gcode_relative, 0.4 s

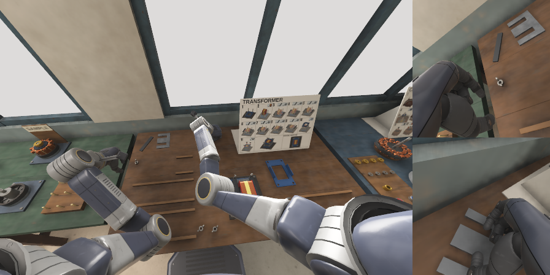R 663 -96 815, 20 11 -97, 45 -89 -1, 22, tips 16 21 107, 17 73 107, 6 43 74, -10 40 66, -22 39 60. L 437 321 932, -1 0 -100, -99 -15 0, 17, tips 15 -24 124, 15 -69 125, 7 -43 74, -10 -40 66, -21 -39 59. Base. Camera 111 -7 1455, 65 -7 -76, -10 -99 0

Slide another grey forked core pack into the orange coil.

T1 G91 G1 X-0.2 Y-0.3 Z-3.3 A0.0 B0.0 C0.0 S22.9
T2 G91 G1 X0.0 Y0.0 Z0.0 A0.0 B0.0 C0.0 S16.9
